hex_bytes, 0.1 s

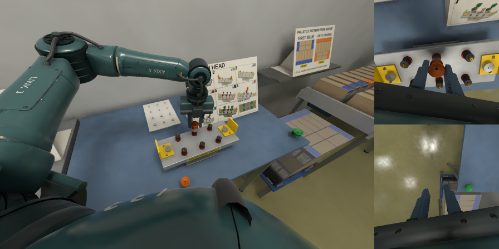R 480 177 165, 0 100 0, -58 0 82, 29. L 32 357 347, 0 100 1, 100 0 4, 31. Base. Head 15 46. Camera 1339, 0 72 70, 100 0 0

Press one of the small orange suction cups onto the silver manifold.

800800800800800800BD1801803805800800800FFF800800800800800
